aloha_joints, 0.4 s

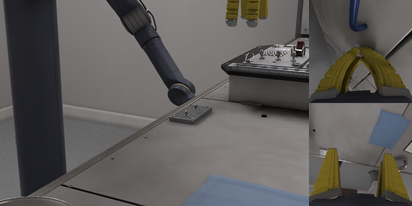R joints 80 64 -76 86 124 -117 72, 591 -529 1030, 0 0 -100, -20 -98 0, 110. L joints 29 35 -81 63 -135 -7 132, 560 206 541, 59 -53 -62, 75 6 66, 0. Camera 540 -1278 1103, -13 95 -27, 99 13 0
[0.504, 0.607, -1.415, 1.107, -2.364, -0.121, 2.303, 0.00, 1.391, 1.119, -1.320, 1.505, 2.162, -2.034, 1.253, 1.00]

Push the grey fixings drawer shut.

[0.531, 0.592, -1.447, 1.082, -2.353, -0.134, 2.323, 0.00, 1.391, 1.119, -1.320, 1.505, 2.162, -2.034, 1.253, 1.00]
